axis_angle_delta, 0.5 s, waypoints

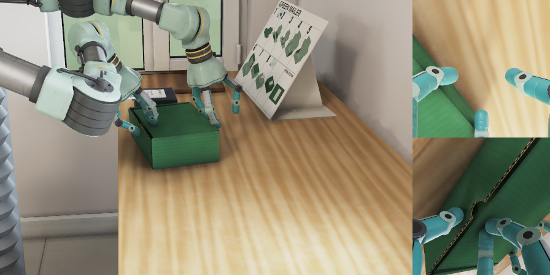R 522 -30 864, 52 8 -85, 84 13 53, 22, tips 0 -32 149, 8 10 148, -5 10 148. L 699 -29 860, 31 1 -95, 95 2 31, 63, tips 0 40 146, 34 -19 147, -34 -19 147. Base. Camera 237 -1470 1355, 27 90 -34, 96 -29 0

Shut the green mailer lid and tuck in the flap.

right position: -0.5 -0.2 1.0; rotation: 0.11 -0.98 -0.14 0.3; gripper: 1.5; thumb: 0.0 0.6 -0.1; index: -0.2 -0.2 -0.1; middle: 0.2 -0.2 -0.1
left position: 0.6 0.1 1.1; rotation: 0.02 -0.99 -0.11 0.8; gripper: 6.4; thumb: 0.0 0.0 0.0; index: 0.0 -0.2 0.0; middle: -0.1 -0.2 0.0
base: 0.0 0.0 0.0
